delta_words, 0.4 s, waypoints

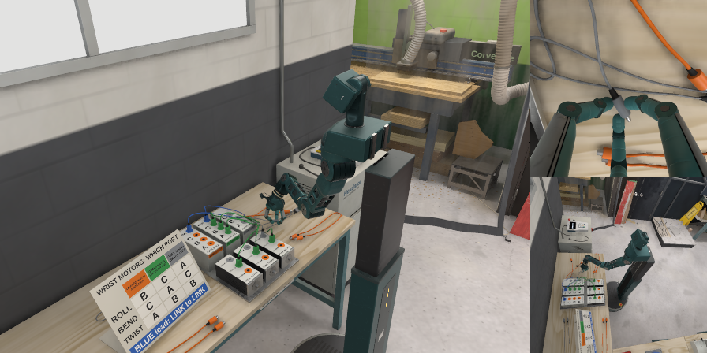R 27 1209 1731, 1 100 8, 94 -3 34, 20, tips 0 -17 151, 16 9 151, -16 9 151. Base. Camera 1252, -1 48 88, 100 2 0

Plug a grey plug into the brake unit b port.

R right 30 away 5 tipaway 2 ccw 14 close 14t500502498i492497497m507500498 B500500500
